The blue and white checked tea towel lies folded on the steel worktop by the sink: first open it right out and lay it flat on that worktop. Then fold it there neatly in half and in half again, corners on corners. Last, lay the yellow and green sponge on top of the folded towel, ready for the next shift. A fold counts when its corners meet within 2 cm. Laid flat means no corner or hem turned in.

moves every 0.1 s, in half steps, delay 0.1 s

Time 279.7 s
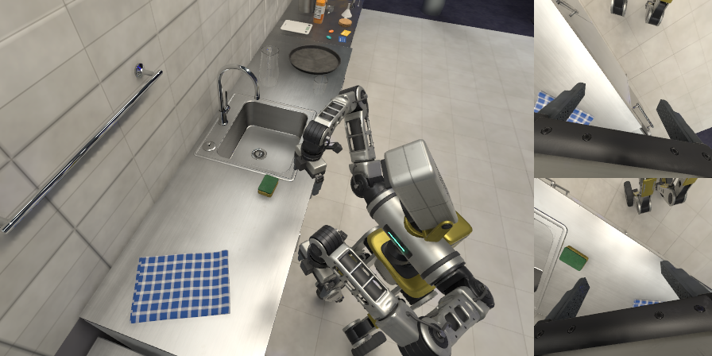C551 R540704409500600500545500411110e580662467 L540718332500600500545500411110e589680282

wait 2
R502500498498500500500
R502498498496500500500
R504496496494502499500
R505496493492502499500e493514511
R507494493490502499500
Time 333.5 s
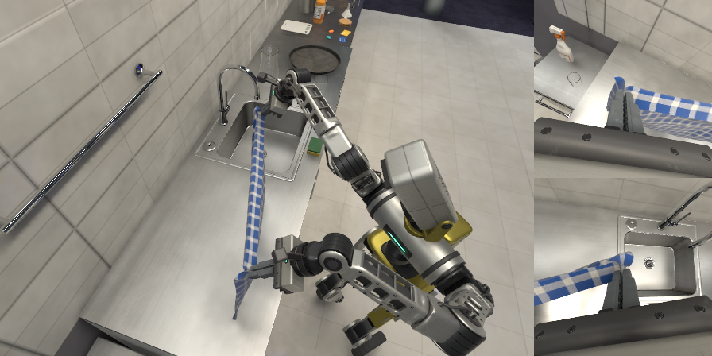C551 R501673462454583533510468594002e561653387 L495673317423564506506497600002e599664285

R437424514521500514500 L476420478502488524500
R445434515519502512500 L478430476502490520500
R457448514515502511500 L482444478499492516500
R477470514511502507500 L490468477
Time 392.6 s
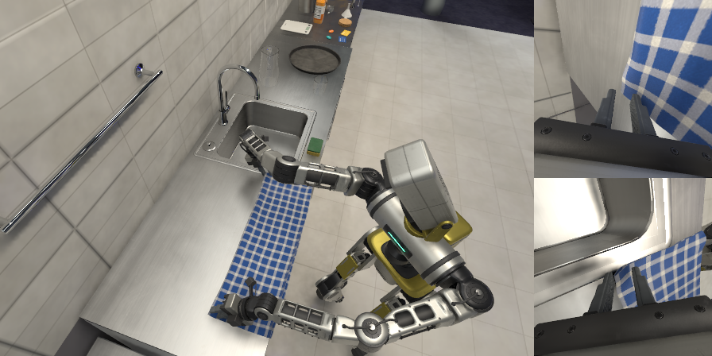C551 R511770471542590486585456472028e523700419 L465769320424565509561575472024e576722296

hold
hold
R500496500500500500508 L497498494500500502506
R494480503 L494486472502498504500
R488462503500500500516 L494470452505496508511
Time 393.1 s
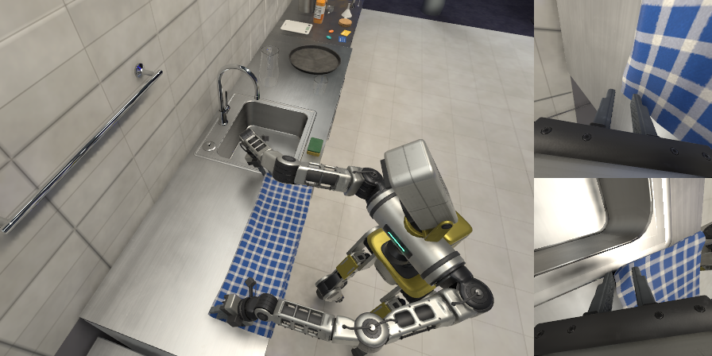C551 R511770471542590486585456472028e523700419 L465769319424564509560575472025e576722295

R488460503 L506450455513494515500
R490464503 L523434468522492524500
R490470495498494500500 L536424481529492530506
R485484467492480505500 L551418503539496531500
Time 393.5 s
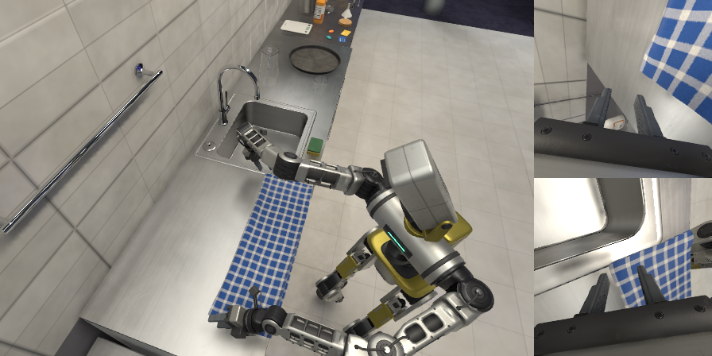C551 R509762471542590486585456472044e524697420 L467758310417554511552584483036e580719282

R480494438487466509503 L559422531549502528500
R475498418483454514500 L560450567552514515500
R472498408479446514500 L555482599551524503500
R471498404479444514500e519464438 L547504616548528494500
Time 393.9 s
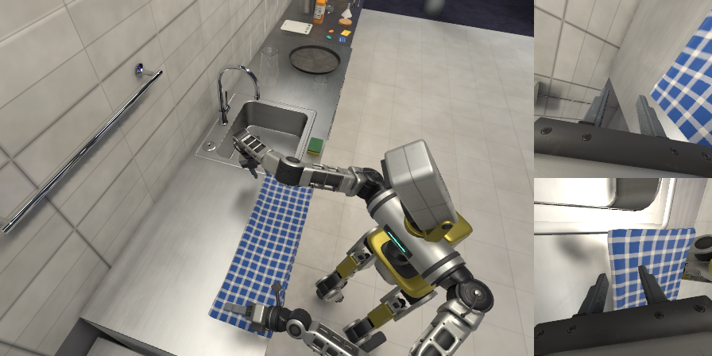C551 R504760457538592488592462503047e525693410 L480743320410530531536592515042e592725267

R471498404479444514504 L543514617545530490500
R471496404481444514500 L549512616545530488500
R471496404481444514500 L556510611545528486500
R471496404481444514500 L564502607547528482500
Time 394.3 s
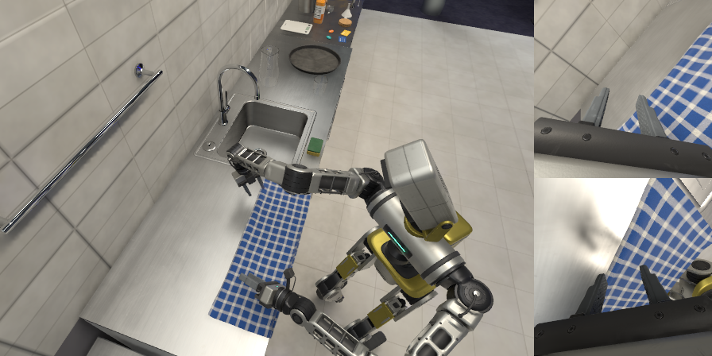C551 R497759436534594489585475547051e529686397 L491745345422521559549579537042e592731269

R471498404483444514500 L571494602550528479500
R471498404485442513500 L573488594554526477500e485474509
R471498402485442513500 L574484586556526473500e487484511
R471500404485444511500 L573480576554524471500e491502513
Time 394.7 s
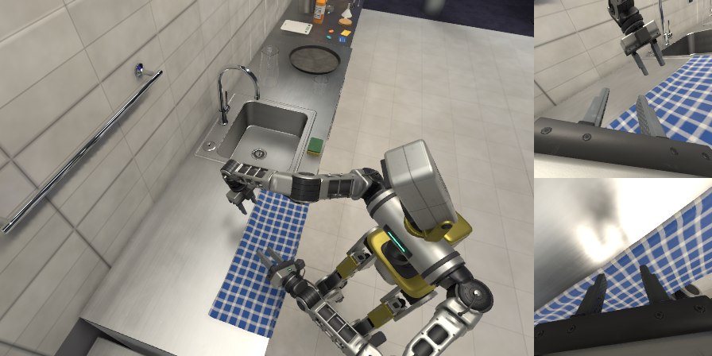C551 R492759417529595491562489578051e534683387 L504744364436507577566556550042e589728271

R474506416487452509500 L570478566553520469500
R480518438493472507500e504518476 L565478554555518467500
R488524461e500528478 L560478545555516465500
R494516482e499520488 L553480535553512463500
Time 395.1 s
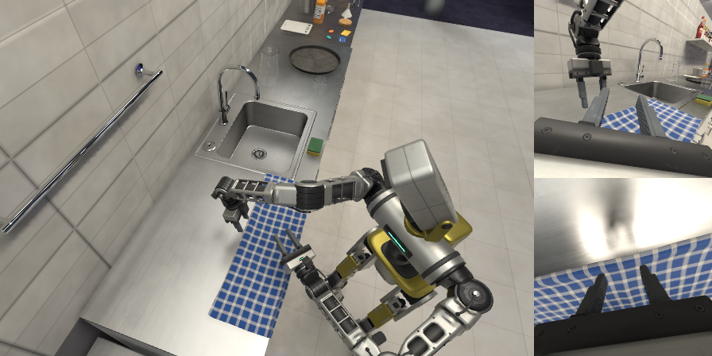C551 R486760399525597492532499595051e537684380 L520739379448486585583515553042e588733274

R500506496500500500500 L547482526553510461500
L540486517551508461500
L533494509549504459500e524558518
L526502504548500456500
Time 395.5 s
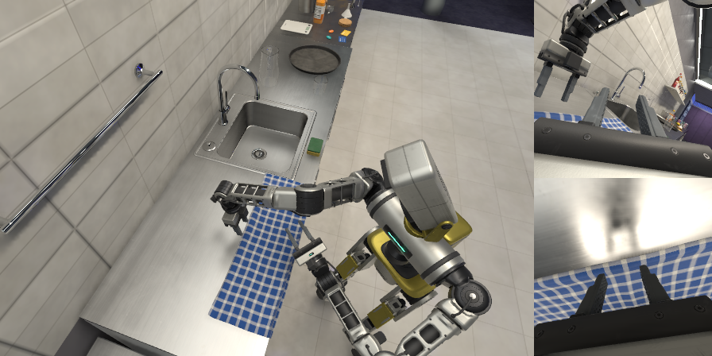C551 R486762397525597492531500595051e537687379 L530735385448468579585469543042e592746278

L522512498546498454500
L519522492544494452500
L517532486542490450500e542554520
L516544482540488448500e542546518
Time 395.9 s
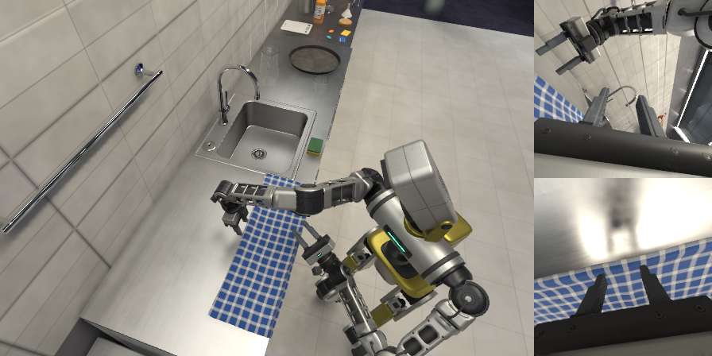C551 R486762397525597492531500595051e537687379 L536739384431464563562425524042e600760282

R500500500 L518558476535484447500e546546516
L524570472531480447500e552546515
L529580467525476448500e558542517
L535588465519474448500e562540517
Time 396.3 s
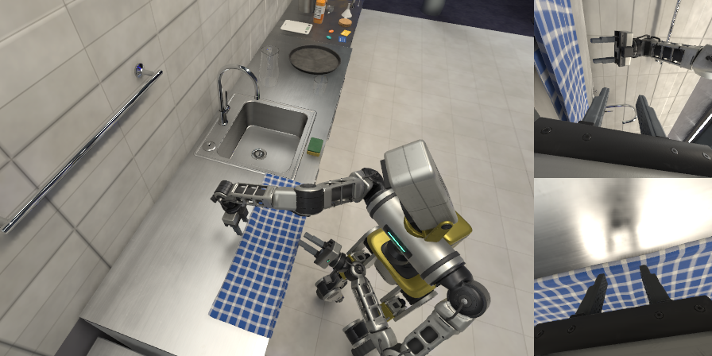C551 R486762397525597492531500595051e537687379 L541752379413482545524403507042e610771286

L536588473514476457500e556534517
L526570498506486477500
L513548515501496494500
L503524512500500500503
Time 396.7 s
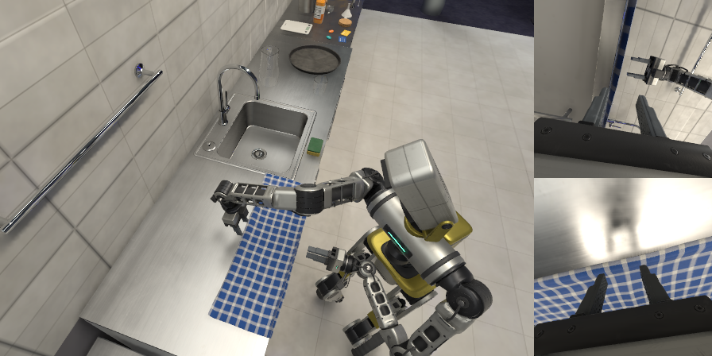C551 R486762397525597492531500595051e537687379 L547769375405502531498400500042e622778290

L500506504
hold
hold
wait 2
R508518497
